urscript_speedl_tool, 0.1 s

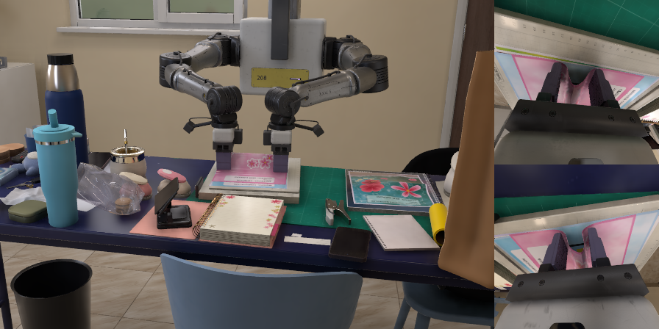R -57 436 1374, 0 100 1, 6 -1 100, 35. L 95 438 1365, 0 100 0, -6 0 -100, 45. Camera 1244, 0 31 95, 100 -1 0

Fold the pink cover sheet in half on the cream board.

speedl(in_tool([-0.001, 0.002, -0.064, 0.00, 0.00, 0.00]), a=5) # right
rq_move(166) # right
speedl(in_tool([0.001, -0.002, -0.062, 0.00, 0.00, 0.00]), a=5) # left
rq_move(154) # left
